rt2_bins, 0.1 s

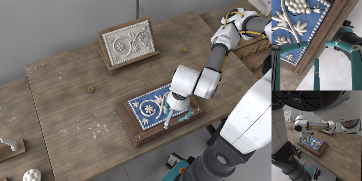R 243 -19 95, 0 0 -100, -96 29 0, 56, tips 0 -34 200, 30 17 200, -30 17 200. Base. Camera 26 398 997, 40 -37 -84, -68 -73 0

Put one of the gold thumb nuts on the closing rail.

0 129 125 128 128 128 128 173 128 128 128 128 128 128 128 128 128 128 128 128
